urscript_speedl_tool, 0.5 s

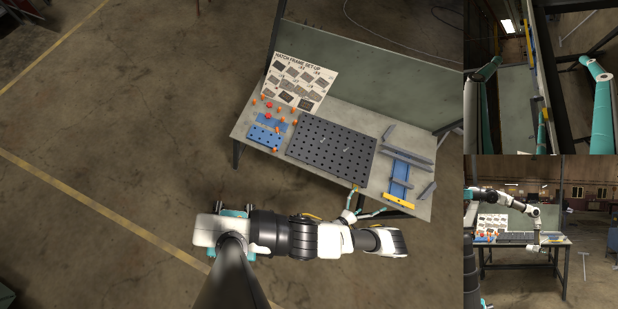R 800 1137 134, 84 12 53, -40 79 46, 175, tips 0 -96 200, 84 48 199, -81 50 200. Base. Camera 1962, 0 93 36, 100 1 0

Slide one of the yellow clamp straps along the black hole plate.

speedl(in_tool([-0.009, -0.011, 0.000, 0.08, -0.07, 0.07]), a=5)
rq_move(0)
set_thumb([0.000, 0.000, 0.000])
set_index([0.000, 0.000, 0.000])
set_middle([-0.004, -0.002, -0.001])
set_base([0.000, 0.000, 0.000])
